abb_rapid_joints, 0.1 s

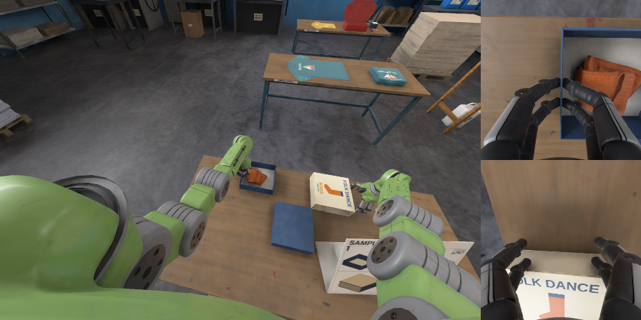R joints 28 59 -6 17 164 75 -55, 628 -461 55, 14 1 -99, -99 -9 -14, 105, tips 19 -60 147, 18 60 147, -18 60 147, -18 -60 147. L joints -3 29 28 22 28 -93 125, 618 168 44, 0 0 -100, 7 -100 0, 0, tips 18 7 146, 18 -6 147, -18 -6 147, -18 7 146. Torso joints 837. Base. Camera 108 22 857, 58 18 -79, 30 -96 0
T_ROB_R: MoveAbsJ [27.6,58.7,-5.8,17.4,163.9,74.6,-55.2], vmax, fine, tool0;
T_ROB_R: g_MoveTo 104.6;
T_ROB_R: Set_thumb [18.7,-60.4,146.6];
T_ROB_R: Set_index [18.4,60.1,146.6];
T_ROB_R: Set_middle [-18.4,60.0,146.7];
T_ROB_R: Set_ring [-18.4,-60.0,146.6];
T_ROB_L: MoveAbsJ [-3.1,29.1,27.7,21.6,28.1,-93.2,125.1], vmax, fine, tool0;
T_ROB_L: g_MoveTo 0.0;
T_ROB_L: Set_thumb [18.5,6.7,146.2];
T_ROB_L: Set_index [18.4,-6.2,146.7];
T_ROB_L: Set_middle [-18.4,-5.7,146.7];
T_ROB_L: Set_ring [-18.4,7.2,146.0];
Set_torso [837.2];
Set_base [0.0,0.0,0.0];

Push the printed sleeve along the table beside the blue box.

T_ROB_R: MoveAbsJ [27.5,57.5,-4.3,17.5,163.6,75.2,-55.3], vmax, fine, tool0;
T_ROB_R: g_MoveTo 104.5;
T_ROB_R: Set_thumb [18.7,-60.5,146.6];
T_ROB_R: Set_index [18.4,59.7,146.4];
T_ROB_R: Set_middle [-18.4,59.8,146.6];
T_ROB_R: Set_ring [-18.4,-60.1,147.0];
T_ROB_L: MoveAbsJ [-3.0,29.1,27.7,21.6,28.1,-93.2,125.0], vmax, fine, tool0;
T_ROB_L: Set_thumb [18.4,-6.5,139.3];
T_ROB_L: Set_index [18.4,14.2,136.1];
T_ROB_L: Set_middle [-18.4,13.5,136.6];
T_ROB_L: Set_ring [-18.4,-12.1,135.6];
Set_base [0.0,2.2,0.0];
